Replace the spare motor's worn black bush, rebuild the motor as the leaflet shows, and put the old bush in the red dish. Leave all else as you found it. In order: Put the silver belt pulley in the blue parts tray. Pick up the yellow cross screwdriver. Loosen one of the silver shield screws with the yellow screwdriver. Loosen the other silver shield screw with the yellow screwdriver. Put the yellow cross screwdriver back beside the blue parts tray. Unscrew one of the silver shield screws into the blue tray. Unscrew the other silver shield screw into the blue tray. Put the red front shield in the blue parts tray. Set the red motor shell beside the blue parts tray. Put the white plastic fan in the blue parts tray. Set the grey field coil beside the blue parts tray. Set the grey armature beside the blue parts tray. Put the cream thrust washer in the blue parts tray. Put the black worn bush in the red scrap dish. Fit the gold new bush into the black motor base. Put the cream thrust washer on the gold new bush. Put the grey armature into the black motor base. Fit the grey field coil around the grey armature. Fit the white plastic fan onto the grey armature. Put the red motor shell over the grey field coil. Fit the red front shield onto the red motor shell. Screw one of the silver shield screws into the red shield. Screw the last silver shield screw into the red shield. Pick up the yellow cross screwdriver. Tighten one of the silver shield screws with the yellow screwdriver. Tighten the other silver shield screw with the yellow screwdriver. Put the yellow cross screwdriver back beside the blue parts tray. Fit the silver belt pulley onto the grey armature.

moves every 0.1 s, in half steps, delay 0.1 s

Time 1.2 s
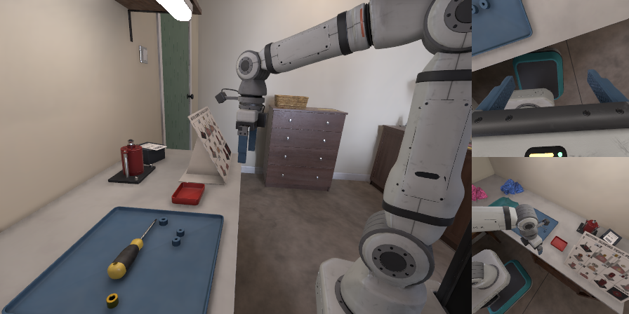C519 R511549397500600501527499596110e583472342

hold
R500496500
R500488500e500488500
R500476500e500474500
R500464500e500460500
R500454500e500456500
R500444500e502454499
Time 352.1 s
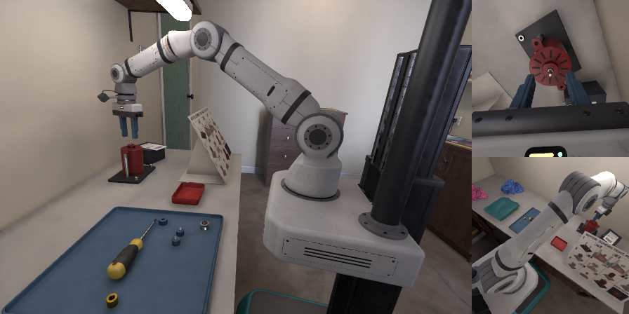C519 R398557462500600500410500543046e480473426

hold
hold
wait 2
R500500500
R500504500
R502508500
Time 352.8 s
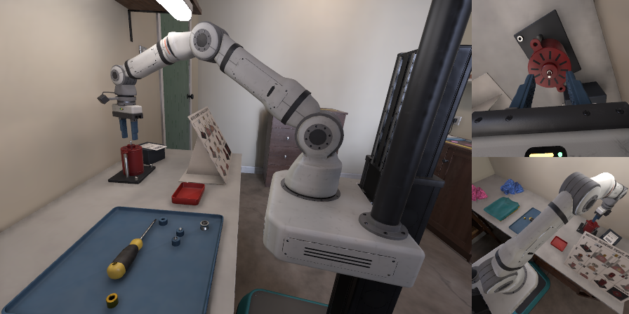C519 R397558462499600500410500543046e479473427

R502512500
R502510500
R502512500
R502512500
R502512502
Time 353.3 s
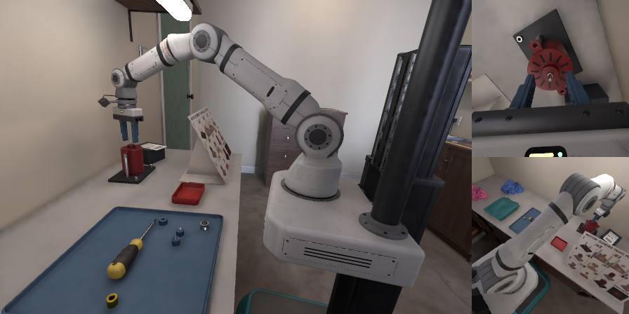C519 R398561462499600500410500543046e479474427

R502510502
R500510500
R500510500
R500512500
R502512500
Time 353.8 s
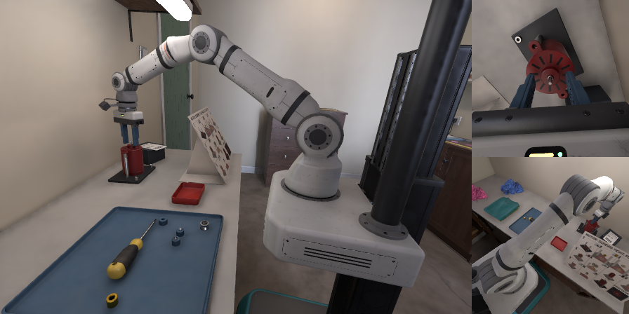C519 R398564462500600500410500543046e479474427

R500512500
R500512500
R500508500
hold
hold
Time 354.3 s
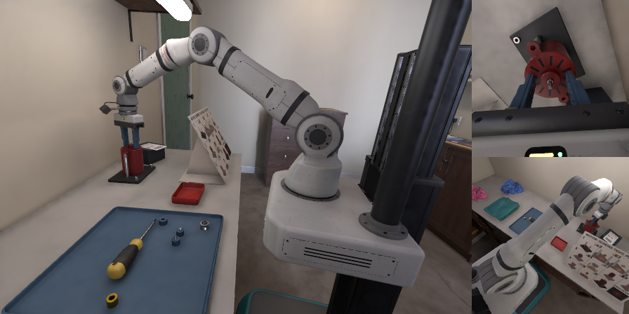C519 R398567462499600500410500543046e478475427

R500500500500500500460
R500500500500500500460
R500500500500500500460
R500498500500500500460
R500498500500500500466
hold
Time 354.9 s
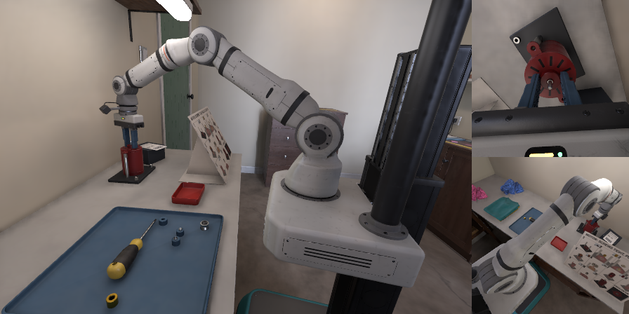C519 R398567462500600500410500543029e478476427

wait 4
R502498500
hold
hold
hold
R500494500
R500490498
R500488498
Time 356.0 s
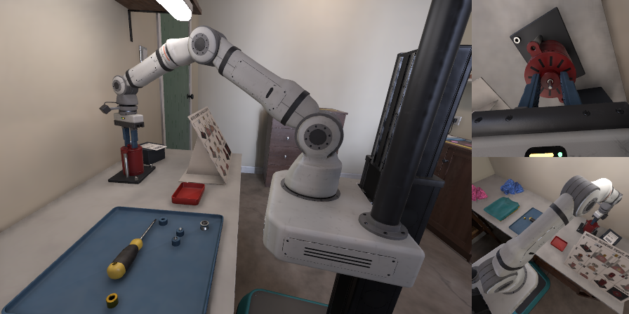C519 R398566462500600500410500543029e478475427

R502488500
R502486502
R502486502
R500486500
R500486500
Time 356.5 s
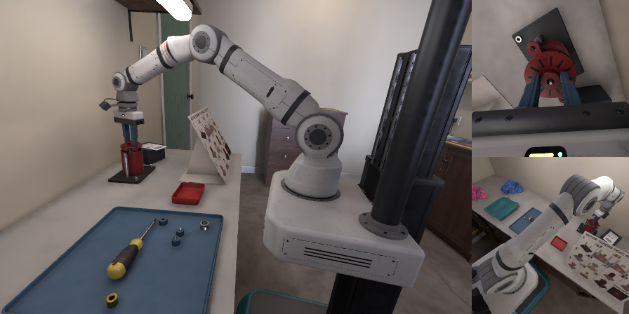C519 R398563462500600500410500543029e479474427

R500486500
R500486500
R500486500
R502486500
R502488500
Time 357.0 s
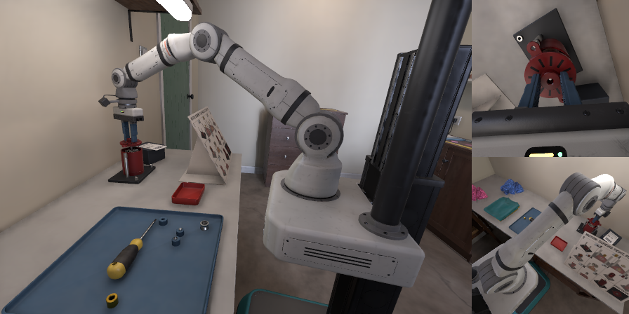C519 R398560462500600500410500543029e480473427

R500488500
R500488500
R500486498
R502486498
R500486500
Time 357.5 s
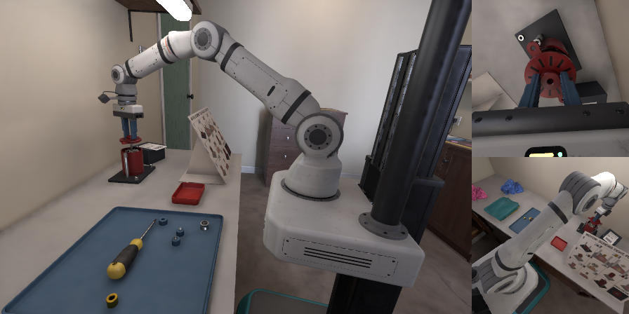C519 R398557462500600500410500543029e480472426

R500486500
R500484500
R500484500
R500484502
R500488502
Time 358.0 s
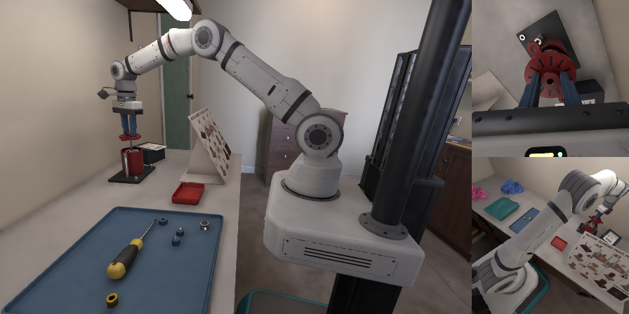C519 R398554462499600500410500543029e481471426

R502492500
hold
hold
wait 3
R506500489
R512500478
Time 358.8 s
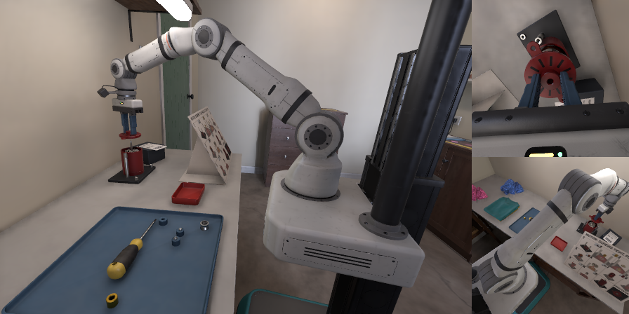C519 R398553462500600500410500543029e481470426

R522498462
R530496452
R538496439
R544496427
R547498421
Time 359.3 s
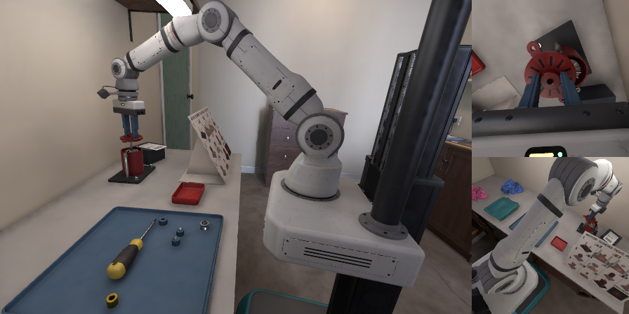C519 R406553448499600500410499543029e488459418

R548498416
R549498418
R551498418
R551500418
R550502416
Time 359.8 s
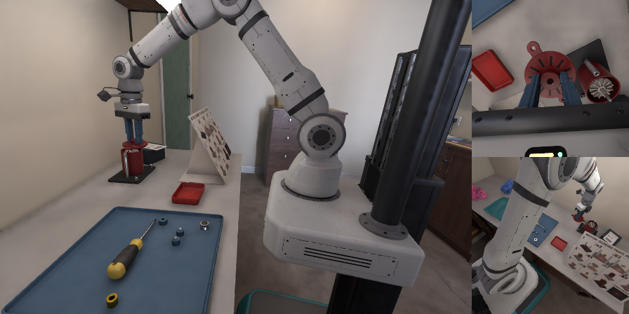C519 R419553428499600500410499543029e498448408

R548504416
R550506416
R553508418
R553510418
R549510418
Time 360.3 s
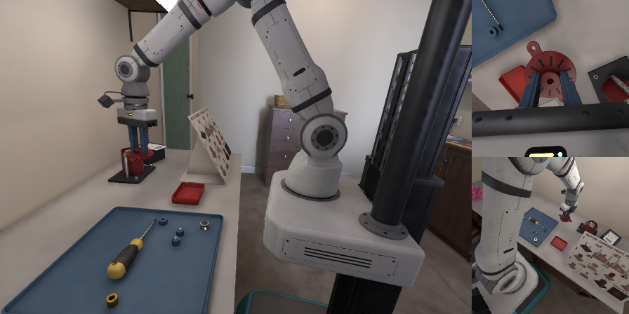C519 R432555407499600500410499543029e507441398

R547512419
R547516419
R548516416
R550514416
R551510418
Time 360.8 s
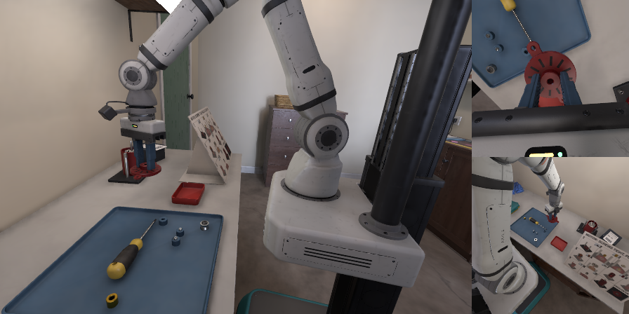C519 R444559386499600500410499543029e513437390

R551510420
R547510419
R546512417
R548512416
R551512418
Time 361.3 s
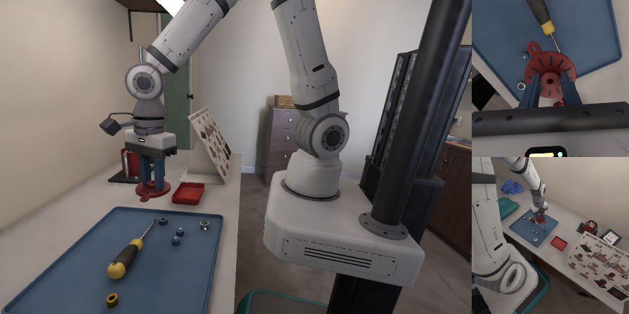C519 R456562365499600500410499543029e518436382

R551512418
R551514418
R547514419
R546514423
R543514432
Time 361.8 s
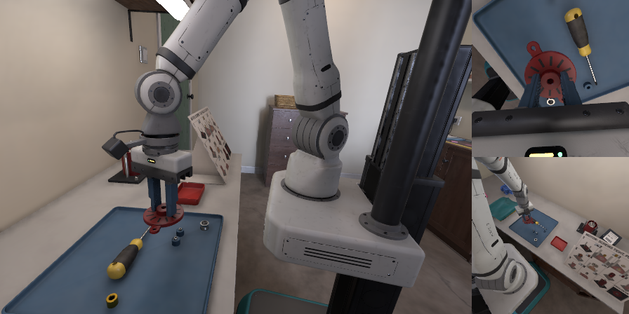C519 R469566344499600500410499543029e522436373

R537520445
R527526457
R517534471
R511538480
R507544491
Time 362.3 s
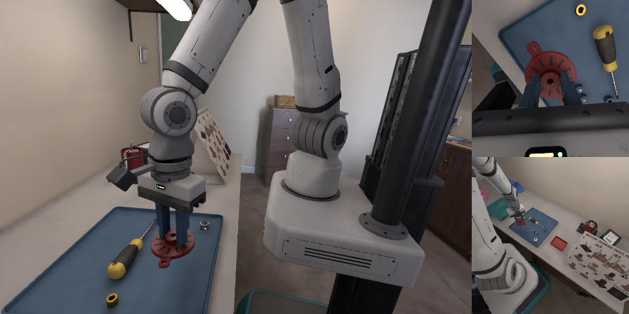C519 R475573334500600500410500543029e519439366

R501548496
R500550498
R498548498
R500544498
R498540500
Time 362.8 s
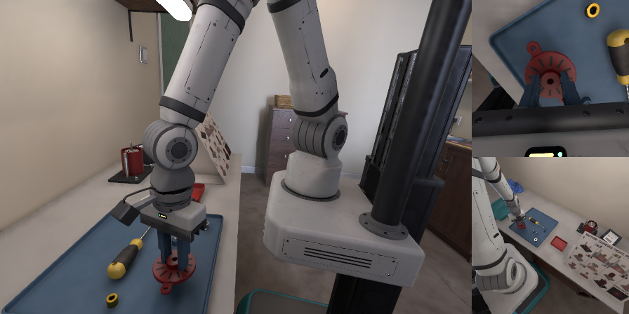C519 R475586333500600500410500543029e511445360

R500532500
R500522500
R502510500
hold
hold
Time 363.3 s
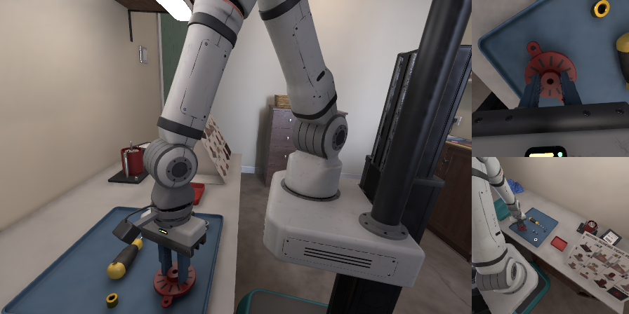C519 R476591333500600500410500543029e508448357

hold
R500500502
R500502502
R500504502
R500504500
R500504500
R500504500
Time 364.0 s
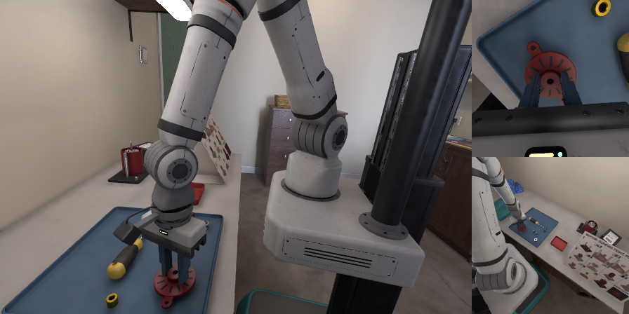C519 R476592333500600500410500543029e507449357

R500504502
R500504502
R500504502
R502504500
R500498500
